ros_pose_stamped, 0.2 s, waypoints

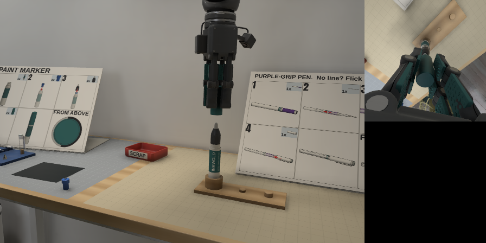R 699 0 206, 0 0 -100, -50 -87 0, 23. Camera 272 -453 269, 59 79 -18, 81 -59 2
pose: {position: {x: 0.6993, y: 0.0004, z: 0.2063}, orientation: {x: 0.966, y: -0.259, z: -0.001, w: 0.001}}
gripper: {position: 0.0226}

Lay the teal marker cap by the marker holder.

pose: {position: {x: 0.7020, y: -0.0050, z: 0.2071}, orientation: {x: 0.962, y: -0.272, z: -0.001, w: 0.001}}
gripper: {position: 0.0000}
